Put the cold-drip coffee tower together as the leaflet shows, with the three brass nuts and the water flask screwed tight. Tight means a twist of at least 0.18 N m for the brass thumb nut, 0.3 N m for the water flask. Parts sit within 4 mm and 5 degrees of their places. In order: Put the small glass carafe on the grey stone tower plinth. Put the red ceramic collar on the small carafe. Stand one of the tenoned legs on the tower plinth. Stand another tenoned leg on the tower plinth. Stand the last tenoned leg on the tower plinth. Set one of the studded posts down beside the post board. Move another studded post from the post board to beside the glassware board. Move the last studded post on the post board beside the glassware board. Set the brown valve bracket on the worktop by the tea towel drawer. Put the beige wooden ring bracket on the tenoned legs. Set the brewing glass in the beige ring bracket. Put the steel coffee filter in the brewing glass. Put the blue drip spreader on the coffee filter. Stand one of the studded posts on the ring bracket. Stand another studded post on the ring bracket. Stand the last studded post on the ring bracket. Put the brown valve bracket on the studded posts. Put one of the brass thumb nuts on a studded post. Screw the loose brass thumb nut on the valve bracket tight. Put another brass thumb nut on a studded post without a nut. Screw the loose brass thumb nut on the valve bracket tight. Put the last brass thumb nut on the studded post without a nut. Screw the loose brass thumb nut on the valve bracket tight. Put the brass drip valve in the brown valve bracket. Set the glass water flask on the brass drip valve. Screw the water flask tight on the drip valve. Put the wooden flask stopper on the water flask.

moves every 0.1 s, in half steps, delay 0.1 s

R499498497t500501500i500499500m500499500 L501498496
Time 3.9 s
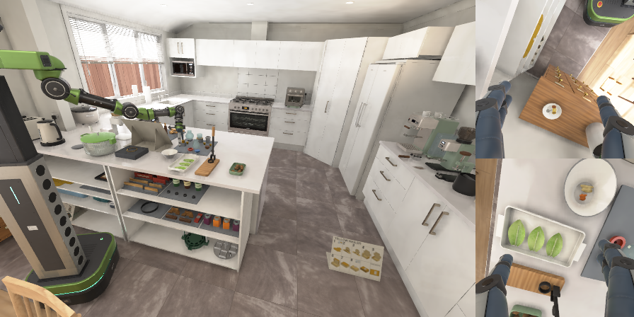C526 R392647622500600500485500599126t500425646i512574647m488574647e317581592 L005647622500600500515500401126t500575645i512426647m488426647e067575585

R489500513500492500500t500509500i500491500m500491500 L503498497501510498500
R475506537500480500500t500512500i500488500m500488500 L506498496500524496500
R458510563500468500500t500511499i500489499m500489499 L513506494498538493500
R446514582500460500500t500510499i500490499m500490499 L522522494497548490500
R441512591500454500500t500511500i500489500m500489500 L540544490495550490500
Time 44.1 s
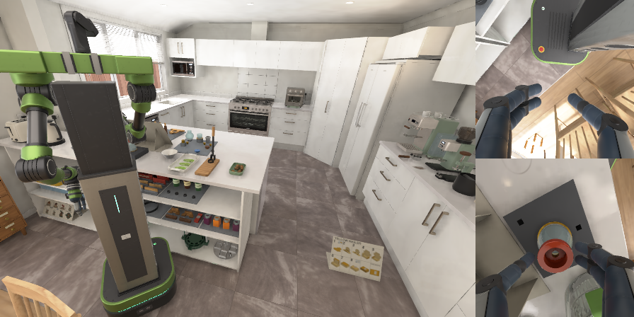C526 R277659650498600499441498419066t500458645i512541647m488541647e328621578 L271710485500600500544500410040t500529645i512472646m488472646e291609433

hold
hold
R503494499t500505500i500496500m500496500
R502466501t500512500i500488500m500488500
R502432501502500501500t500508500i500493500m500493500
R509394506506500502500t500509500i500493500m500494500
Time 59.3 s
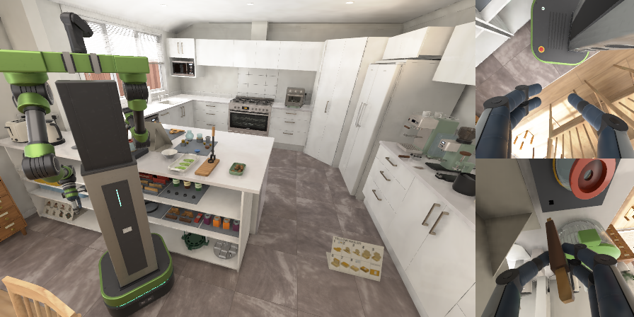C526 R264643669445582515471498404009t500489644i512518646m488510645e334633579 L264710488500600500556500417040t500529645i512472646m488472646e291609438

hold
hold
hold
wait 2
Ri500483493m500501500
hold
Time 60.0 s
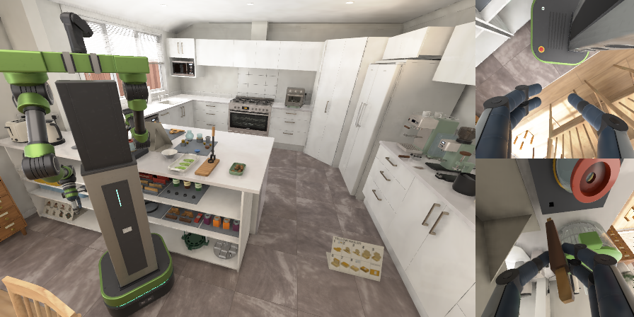C526 R264645669445582515471498404009t500489644i512518646m488510645e335633579 L264710488500600500556500417040t500529645i512472646m488472646e291609438

R502498501
hold
hold
R503500499493508495500
R502500501487518490500
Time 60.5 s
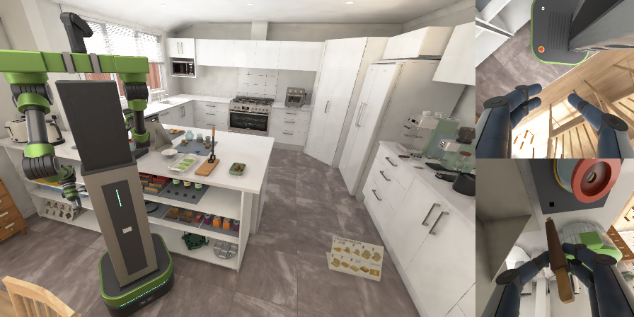C526 R264644669445582515471498404009t500489644i512518646m488511645e335633579 L264710488500600500556500417040t500529645i512472646m488472646e291609438

R500500500482526486500
R500502500480528486500
R500506500484522487500
R500512500488516491500
R501512498491510494500
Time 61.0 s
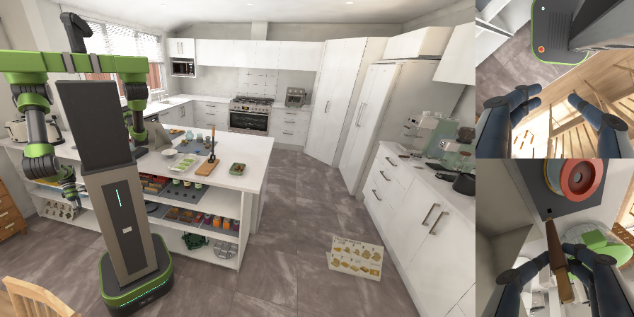C526 R264645669454588513457490410009t500489644i512518646m488511645e330631583 L264710488500600500556500417040t500529645i512472646m488472646e291609438

R503510499
hold
R501502498498502499500
hold
hold
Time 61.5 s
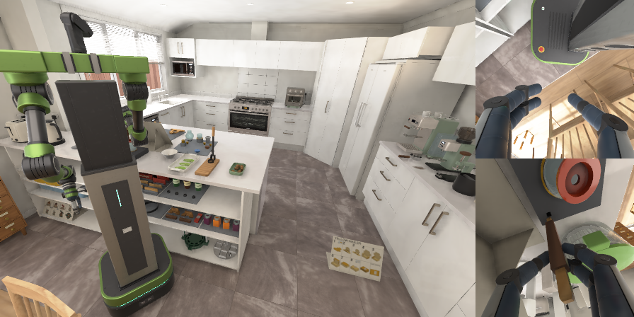C526 R264647669456589512453488412009t500489644i512518646m488511645e329630584 L264710488500600500556500417040t500529645i512472646m488472646e291609438

hold
hold
R497500501495504491500
R495500502491510484500
R495502502490512481500
R496506500491510484500
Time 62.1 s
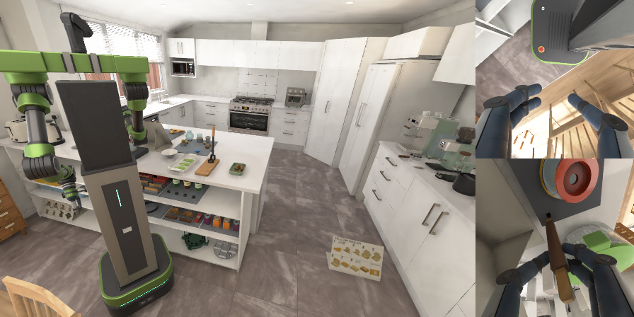C526 R264647669459591511451488414009t500489644i512518646m488511645e327629586 L264710487500600500556500417040t500529645i512472646m488472646e291609438

R498510499
R501512498
hold
hold
R501500498
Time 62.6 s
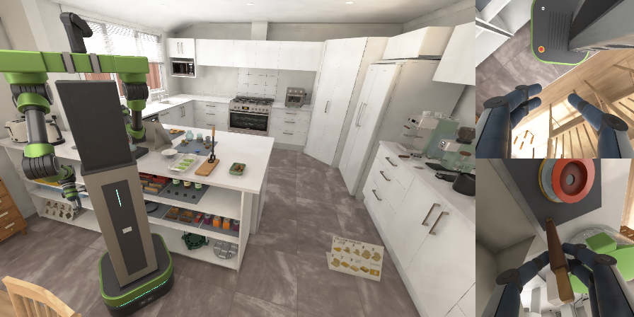C526 R263650670466594509446489416009t500488644i512518646m488511645e324628588 L264710488500600500556500417040t500529645i512472646m488472646e291609438

hold
hold
R500512500
R500524500
R501532498
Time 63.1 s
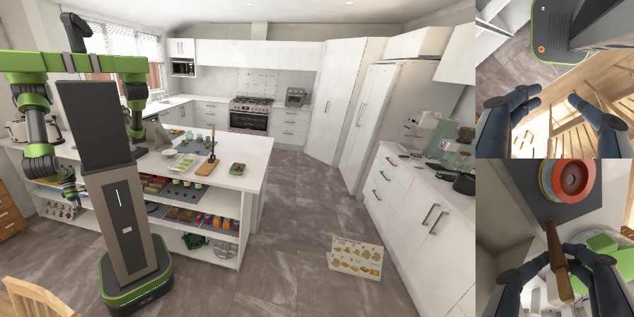C526 R263651670466594509446489416009t500488644i512518646m488511645e324628588 L264710488500600500556500417040t500529645i512472646m488472646e291609438

R501530498
R501524498
R501520498
hold
hold
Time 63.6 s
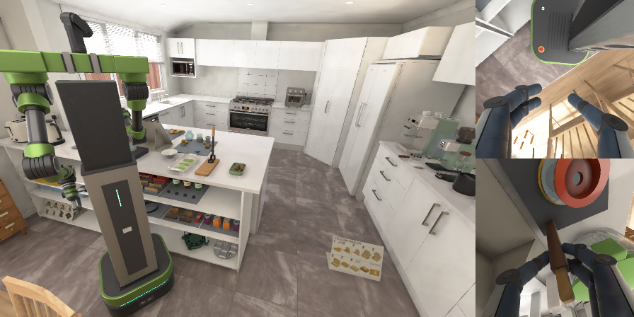C526 R263656670466594509447489416009t500488644i512518646m488511645e325628587 L264710488500600500556500417040t500529645i512472646m488472646e291609438

hold
Rt500506498i500487495m500501501
Rt500502499i500495498m500501500
Rt500499500i500501500
Rt500498500i500502500m500502500
Rt500497500i500503500m500503500
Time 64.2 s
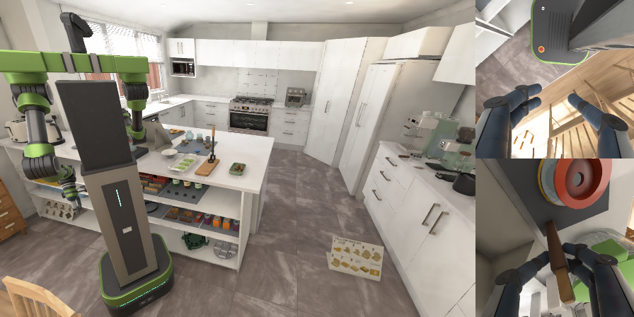C526 R263656670466594509446489416012t500487645i512520646m488512645e325628587 L264710488500600500556500417040t500529645i512472646m488472646e291609438

Rt500496500i500504500m500505500
Rt500485501i500511500m500513501
Rt500485501m500514501
Ri500505500m500511501
Rt500495500
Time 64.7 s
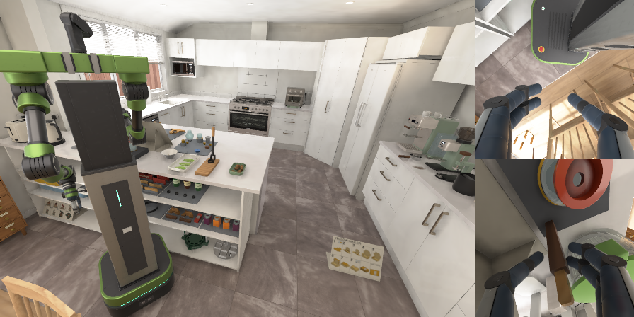C526 R263657670466594509446489416038t500472646i512530646m488526646e325628587 L264710488500600500556500417040t500529645i512472646m488472646e291609438

hold
Rm500502500
R503494499
R503470499
R503440499
R504408500
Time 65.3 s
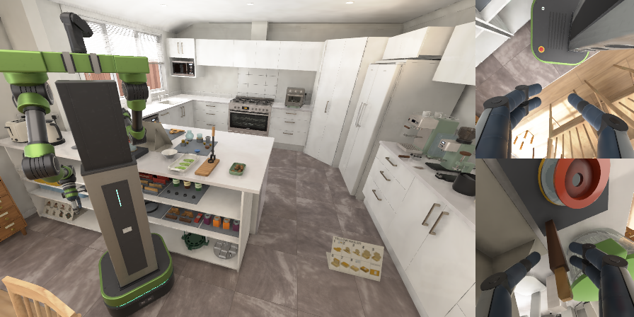C526 R263655670466594509447489416044t500469645i512530646m488530646e325628587 L264710488500600500556500417040t500529645i512472646m488472646e291609438

R504390501500502500500t500496500i500503500m500503500
R501378503502508501500
R501372503503518499500t500497500
R506366511504524500500t500499500
R516364524506526500500
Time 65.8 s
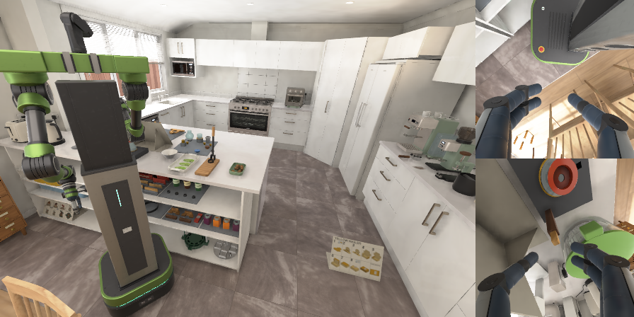C526 R263633670466593512442490419050t500466645i512532646m488533646e320625592 L264710488500600500556500417040t500529645i512472646m488472646e291609438

R531372542508520501500
R544386563507510503500
R557412585507498505500
R567440602508488507500
R574468613508482507500
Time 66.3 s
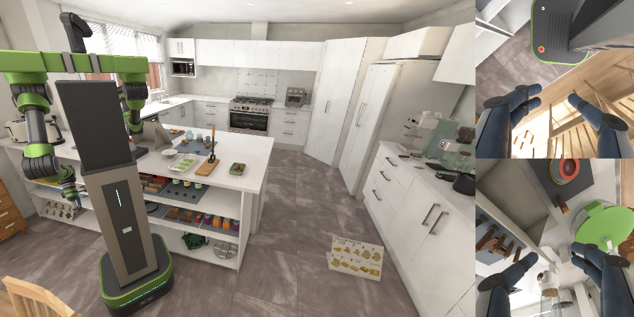C526 R270611681466592519436492424050t500466645i512533646m488533646e315617604 L264710488500600500556500417040t500529645i512472646m488472646e291609438

R577490614510478508500
R579506615509478510500
R580518613509476510500
R580526613509478510500
R580532613509478510500
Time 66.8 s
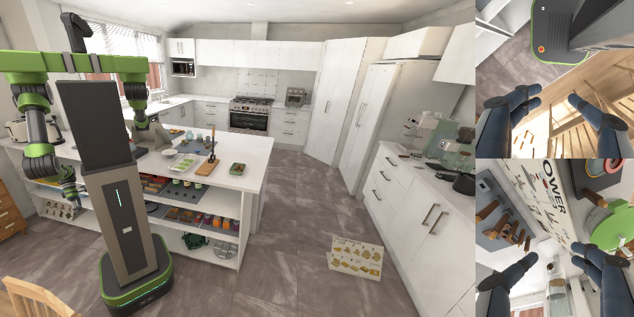C526 R285610704458589518448493415050t500466645i512533646m488533646e324612615 L264710488500600500556500417040t500529645i512472646m488472646e291609438

R580538613512480509500
R580542613512482509500
R578548613513484510500
R576550612513484510500
R574556607513486510500
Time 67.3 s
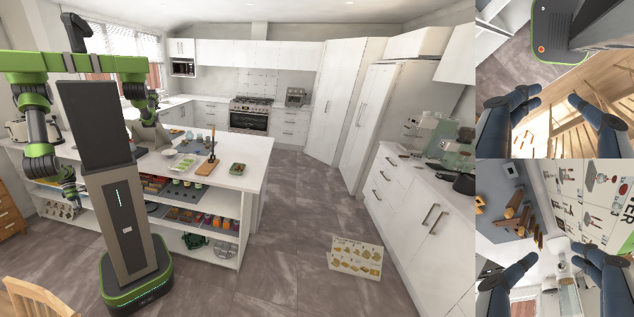C526 R300618726451586517460495408050t500466645i512533646m488533646e335608624 L264710488500600500556500417040t500529645i512472646m488472646e291609438

R566560599513488510500
R552558576512492509500
R535552553510494508500
R518536531506498507500
R509524516
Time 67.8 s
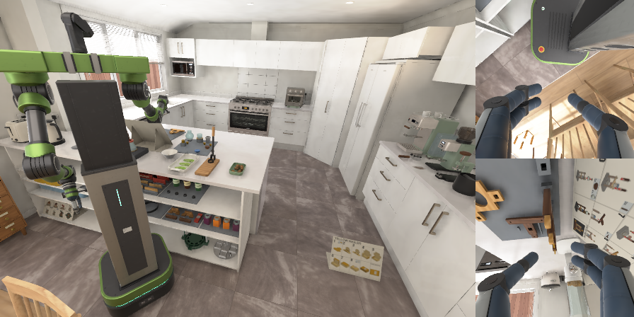C526 R311629743445581519467499406050t500466645i512533646m488533646e343601631 L264710488500600499556500417040t500529645i512472646m488472646e291609438

R503512508503500503500
hold
R501502498
hold
R500500496
